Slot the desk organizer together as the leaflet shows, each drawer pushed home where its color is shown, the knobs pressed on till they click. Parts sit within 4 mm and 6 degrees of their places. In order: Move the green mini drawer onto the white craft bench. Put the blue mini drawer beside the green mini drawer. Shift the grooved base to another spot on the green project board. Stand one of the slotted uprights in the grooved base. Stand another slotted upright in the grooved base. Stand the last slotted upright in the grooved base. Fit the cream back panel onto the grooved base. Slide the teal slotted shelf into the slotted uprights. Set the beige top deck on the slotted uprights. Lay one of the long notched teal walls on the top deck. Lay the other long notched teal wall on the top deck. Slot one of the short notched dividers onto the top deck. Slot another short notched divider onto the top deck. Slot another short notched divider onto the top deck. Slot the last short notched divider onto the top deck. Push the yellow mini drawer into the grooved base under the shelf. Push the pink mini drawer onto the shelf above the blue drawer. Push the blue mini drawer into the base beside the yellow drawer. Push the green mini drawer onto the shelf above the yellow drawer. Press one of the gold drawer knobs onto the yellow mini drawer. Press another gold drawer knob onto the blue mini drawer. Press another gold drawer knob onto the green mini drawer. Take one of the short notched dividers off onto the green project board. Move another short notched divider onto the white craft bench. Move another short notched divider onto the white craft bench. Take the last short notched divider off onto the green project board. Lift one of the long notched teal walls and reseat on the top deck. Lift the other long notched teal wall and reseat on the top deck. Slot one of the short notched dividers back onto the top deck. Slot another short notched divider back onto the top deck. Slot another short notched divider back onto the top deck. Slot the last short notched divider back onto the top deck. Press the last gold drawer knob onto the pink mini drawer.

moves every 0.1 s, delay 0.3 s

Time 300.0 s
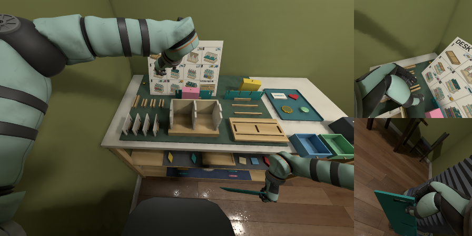C552 R597665263502600506470507405001t512532604i519544605m503546605e627564245 L490566363529572563594467494031t513482604i518439606m503439606e434522304

hold
Rt503517493
R499498499
hold
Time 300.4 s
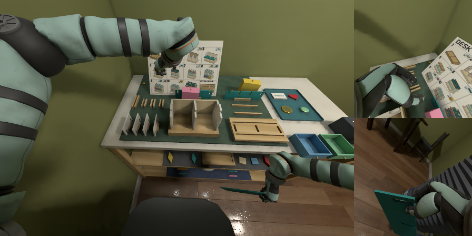C552 R597665263502600506470507405001t512532604i519544605m503546605e627564245 L490566363529572563594467494031t513482604i518439606m503439606e434522304

L498499499
R499495499e500500498 L498500499e501501500
R499491499e499497496 Le502500500
R499487499i498491496e498493495 Le503498499
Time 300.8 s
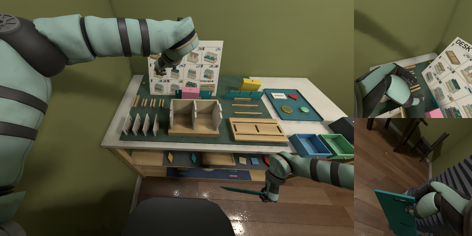C552 R597665263502600506470507405001t512532604i519544605m503546605e627564245 L490566363529572563594467494031t513482604i518439606m503439606e434522304

R499484499e498490495 Le504496498
R499482499e498488496 Le504496498
R499481499e498486496 Le504495498
R499480500e498484496 Le504494497
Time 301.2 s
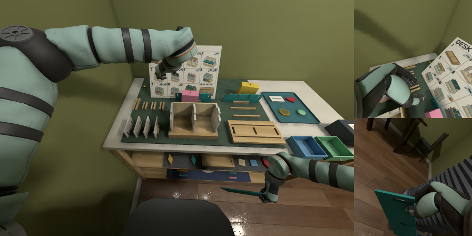C551 R597666265502600507470507405001t512532604i519544605m503546605e627567246 L490571366529572563594467494031t513482604i518439606m503439606e434526306

R500480500e498484497 Le504495497
R500481499e498486497 L499499499e504496497
R499484498e498488497 Le504496497
R499487498e498491498 L499498498e503496498
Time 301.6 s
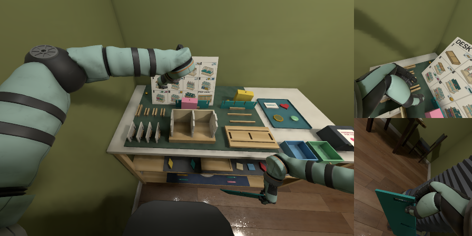C549 R597667270502600507470507405001t512532604i518545605m503546605e626570248 L490580371529572563594467494031t513482604i518439606m503439606e435532310

R499490499e499494499 L499498498e502498499
Rt504517493i499490496m500492496e499498500
hold
hold
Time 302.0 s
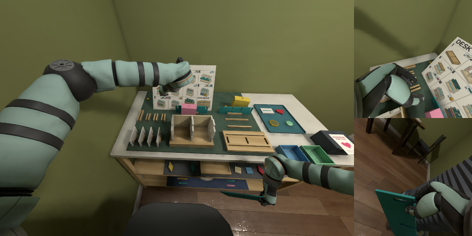C547 R598668273502600506470507405001t512532604i518545605m503546605e626571250 L491587374529572563594467494031t513482604i518439606m503439606e437537312

hold
Rt502518493m502494497
hold
R500496499499501499500
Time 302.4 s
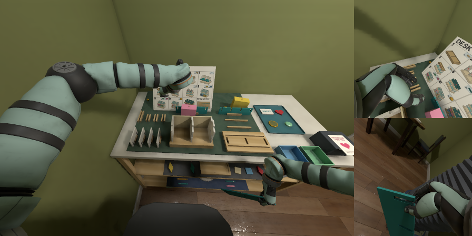C547 R598669273502600506470507405001t514532604i519545605m502545605e626571250 L491588374529572562594467494031t513482604i518439606m503439606e437537312

R501494498499501498500m500493496
R502490498498502497500
R504486498496502495500
R506482497494503493500
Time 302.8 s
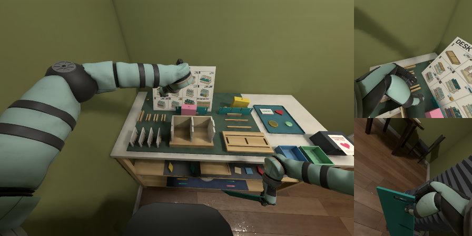C547 R598668273503600506469506405001t514532604i519545605m504545605e626571250 L491588374530572563594467494031t513482604i518439606m503439606e437537312

R506478497493504491500
R507475497492504490500
R508473498492505490500
R509472497493506491500
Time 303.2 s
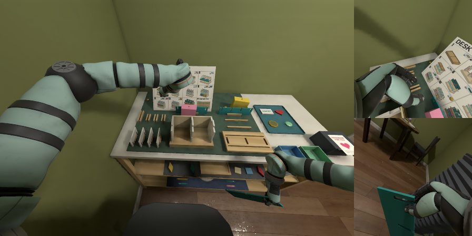C547 R601662272512599498466502406000t514532604i519545606m503545605e626568251 L491588374529572563594467494031t513482604i518439606m503439606e437537312

R509470497493506492500
R509468498494507494500
R509466500496508495500t500518492i497488495m501494497
R509463501497509497500
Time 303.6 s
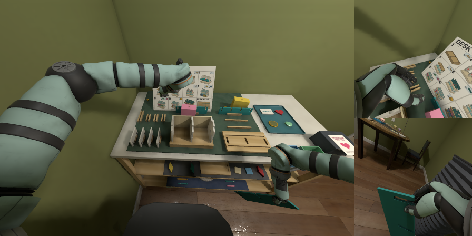C547 R605650270525596486458497409000t514532604i519545606m503544605e627562252 L491588374529572563594467494031t513482604i518439606m503439606e437537312

R510461500498510498500
R511461500499511499500
R511461500499511499500
R510461502499511499500
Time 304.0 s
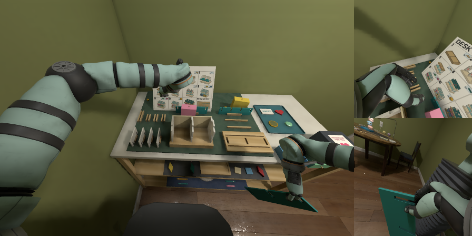C547 R609637270528593478448495414000t514532604i517545606m503544605e628553250 L491588374529572563594467494031t513482604i518439606m503439606e437537312

R509461502499511499500
R507461503499512499500
R505462505499512499500
R503463508499513500500
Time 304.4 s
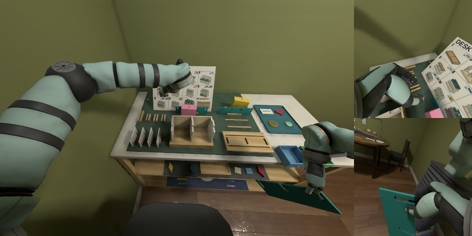C547 R614618271525592471433495426000t513532604i517546606m503544605e629543244 L490588374529572563594467494031t513482604i518439606m503439606e437537312

R502463510499514500500
R501463511499514500500
R501462512500514500500
R501462511500514500500
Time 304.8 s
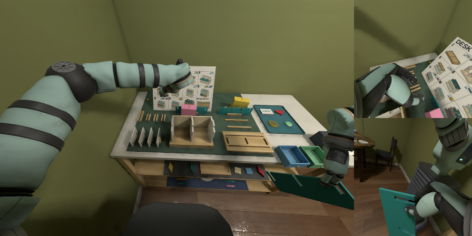C547 R617602274519592466420495440000t513532604i517546606m503544605e629536239 L490588374530572563594467494031t513482604i518439606m503439606e437537312

R500463511500514500500t500517493i500487494
R498465511499514499500
R495467512499514499500
R490470514499513500500
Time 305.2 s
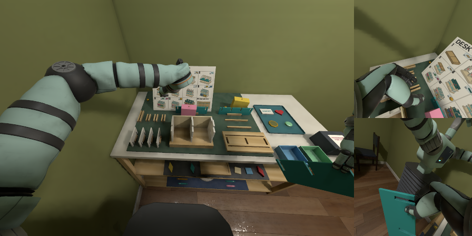C547 R618586279511592463409495459000t513532604i517546606m503544605e628532237 L490588374529572563594467494031t513482604i518439606m503439606e437537312

R485473516499513500500
R481477518499513500500
R478479519499512500500
R476479520498512500500
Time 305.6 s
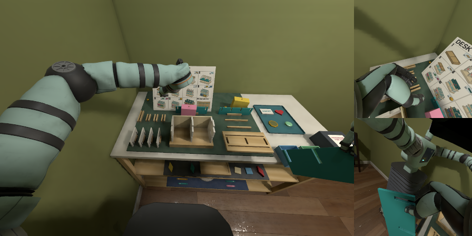C547 R615572286504592460403495478000t513532604i517545605m503544605e628531239 L490588374529572563594467494031t513482604i518439606m503439606e437537312

R474479521498513500500
R472479521499513500500
R472479521499512501500
R472481522499512501500e495501519
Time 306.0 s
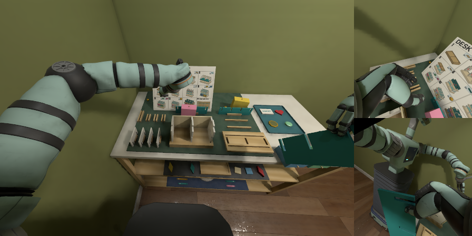C547 R605563295496590457400495498000t513532604i517545605m503544605e627532244 L490588374529572563594467494031t513482604i518439606m503439606e437537312

R472483524498513500500
R472486525498513501500
R473490527499513501500
R473494527498513501500
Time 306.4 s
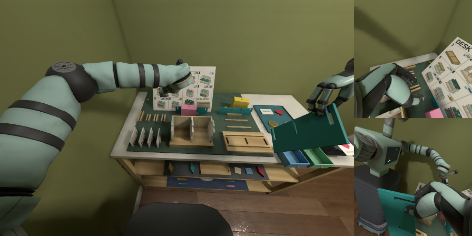C547 R594555306488589457401495516000t513532604i517545605m503545605e626534251 L490588374529572563594467494031t513482604i518439606m503439606e437537312

R474498527498513501500
R473499526498512501500
R473499526498512501500
R475499523499511501500
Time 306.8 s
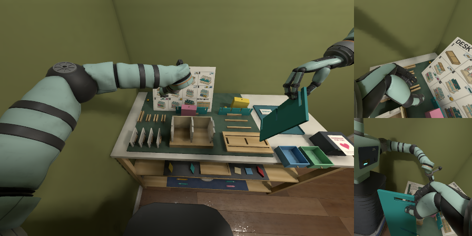C547 R583552317480587456406495533000t513532604i517545605m503545605e623536261 L491588374529572563594467494031t513482604i518439606m503439606e437537312

R480499518499510501500
R485499513499507501500
R490499508500505501500
R494499504
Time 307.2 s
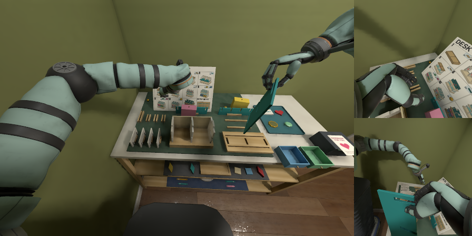C547 R571552329470585457414495550000t513532604i517545605m503545605e619539269 L491588374529572563594467494031t513482604i518439606m503439606e437537312

hold
hold
hold
hold
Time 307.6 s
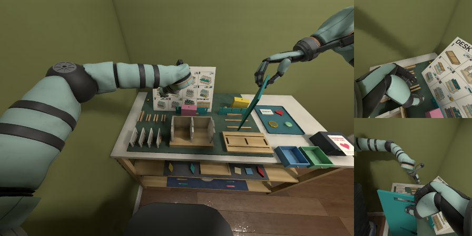C547 R568552333466584458417494556000t513532604i517545605m503545605e617540272 L491588374529572563594467494031t513482604i518439606m503439606e437537312

hold
R498498498
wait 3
L498496498
R499497499 L498493497
R499495499499500501500 L499490495e502488498
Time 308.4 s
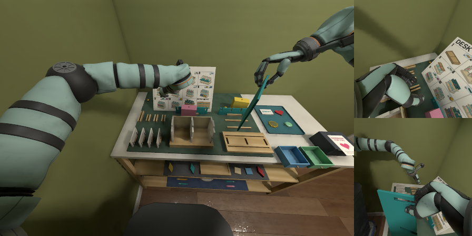C547 R568552333466585459417494556000t513532604i517545605m503545605e617540272 L491588374530572563594467494031t513482604i518439606m503439606e437537312

R499494498498500501500 L499486493e502482497
R500493498498499502500 L499480491
R500492499498499502500 L498476490
R500491499498499502500 L499473490
